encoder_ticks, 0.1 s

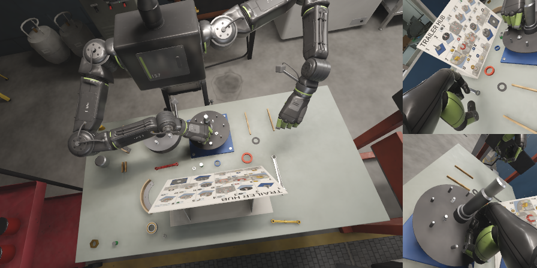R joints 70 22 -94 122 55 -54 23, 283 83 924, -2 2 -100, 14 99 2, 3, tips 18 34 106, 18 60 107, 6 43 73, -9 40 65, -21 39 58. L joints 54 111 -68 122 118 -42 -41, 318 403 1015, 1 1 -100, -76 65 0, 8, tips 18 -30 106, 18 -63 108, 7 -43 74, -10 -40 66, -22 -39 60. Torso joints 474. Base. Camera 646 126 1761, -41 -5 -91, 13 98 -11
2839,2302,976,3435,2674,1439,2309,3,18,34,106,18,60,107,6,43,73,-9,40,65,-21,39,58,2665,3307,1273,3435,3386,1570,1584,8,18,-30,106,18,-63,108,7,-43,74,-10,-40,66,-22,-39,60,474,0,0,2048

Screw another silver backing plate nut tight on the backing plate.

2775,2289,1012,3481,2520,1314,2520,0,19,44,101,19,51,103,6,43,72,-10,40,64,-21,39,57,2665,3308,1273,3435,3388,1569,1583,7,18,-31,106,18,-63,107,7,-43,74,-10,-40,66,-21,-39,59,473,0,0,2048
